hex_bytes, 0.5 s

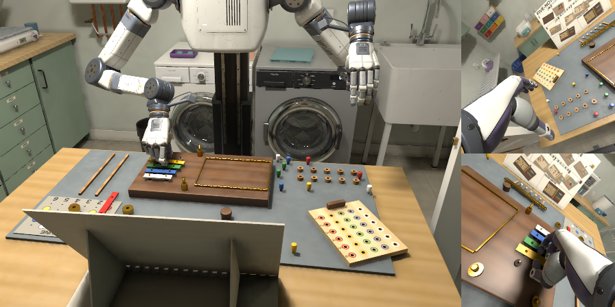R -205 592 1030, 9 100 -1, -11 0 -99, 5, tips 18 32 107, 19 60 108, 7 44 65, -10 43 57, -21 41 52. L 327 378 1019, 0 100 0, 12 0 99, 96, tips 15 12 123, 21 -106 124, 4 -106 125, -13 -107 122, -28 -104 102. Base. Camera 1490, -1 48 88, 100 2 0

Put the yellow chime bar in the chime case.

800800800800800800FFF8078157FD8067E07FC800800800800800800800800800800800800800800800000800800800800800800800800800800800800800800800800800800
